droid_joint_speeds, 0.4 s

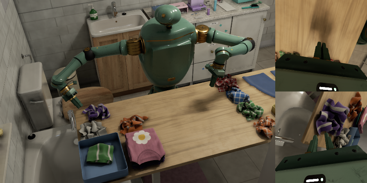R joints 118 113 -117 61 163 -102 -162, 260 -674 53, 45 48 -75, 52 55 66, 24. L joints 92 53 -73 125 122 -102 11, 446 164 138, 9 -26 -96, -100 0 -9, 4. Torso joints 237. Base. Camera 1736 -585 1243, -77 16 -62, 26 96 -7

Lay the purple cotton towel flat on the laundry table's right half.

[0.61, 0.02, -0.47, -0.18, 0.02, -0.14, -0.05, 0.78, 0.01, 0.00, 0.00, 0.00, 0.01, 0.00, 0.00, 0.94, -0.001, 0.000, 0.000, 0.000]
